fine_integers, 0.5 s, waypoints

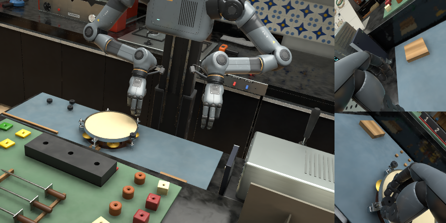R 376 -41 102, -1 0 -100, 98 18 -1, 18, tips 17 29 123, 25 63 124, 6 63 124, -13 42 57. L 445 252 183, 2 2 -100, -96 -27 -3, 64, tips 16 -6 124, 27 -87 125, 6 -87 124, -13 -41 67. Base. Camera 1590 373 815, -85 -20 -48, -30 94 14
37635,-4116,10206,-20117,-24046,115,1814,1704,2853,12284,2499,6320,12430,560,6315,12422,-1347,4197,5674,44450,25186,18302,-24787,18777,-77,6445,1627,-629,12404,2723,-8700,12475,560,-8748,12437,-1313,-4051,6687,0,0,0

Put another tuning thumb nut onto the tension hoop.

37671,-3564,9901,-20090,-24046,64,320,1780,3696,12071,2502,5850,12309,560,5925,12289,-1328,4124,5750,44412,25123,18290,-24788,18778,-76,6441,1648,-701,12356,2695,-8654,12461,560,-8783,12502,-1314,-4051,6698,-1,-2,-5
